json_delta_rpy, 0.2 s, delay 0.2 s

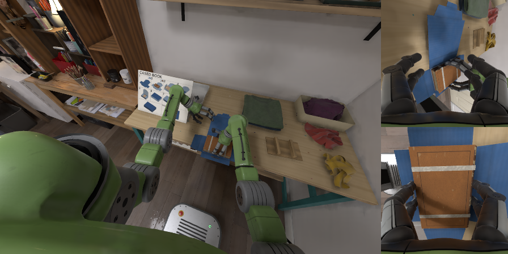R 539 -2 27, 0 21 -98, 100 1 0, 105, tips 18 -61 148, 18 60 147, -18 60 147, -18 -61 147. L 646 116 120, 12 -71 -70, -12 -71 70, 90, tips 18 53 147, 18 -53 147, -18 -52 147, -18 52 147. Base. Camera 104 27 739, 57 21 -79, 34 -94 0

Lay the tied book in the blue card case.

{"right": {"position": {"x": 0.4, "y": 0.1, "z": 0.4}, "grip": 0.81, "thumb": {"thumb_x": 0.0, "thumb_y": -25.0, "thumb_z": -1.0}, "index": {"index_x": 0.0, "index_y": 40.7, "index_z": 2.5}, "middle": {"middle_x": 0.0, "middle_y": 40.7, "middle_z": 2.5}, "ring": {"ring_x": 0.0, "ring_y": -45.6, "ring_z": 4.0}}, "left": {"position": {"x": -18.0, "y": 3.5, "z": -6.1}, "rotation": {"roll": 0.4, "pitch": 1.0, "yaw": 0.1}, "grip": 0.61, "index": {"index_x": 0.0, "index_y": 1.5, "index_z": 0.0}, "middle": {"middle_x": 0.0, "middle_y": 2.5, "middle_z": 0.0}, "ring": {"ring_x": 0.0, "ring_y": -1.0, "ring_z": 0.0}}}
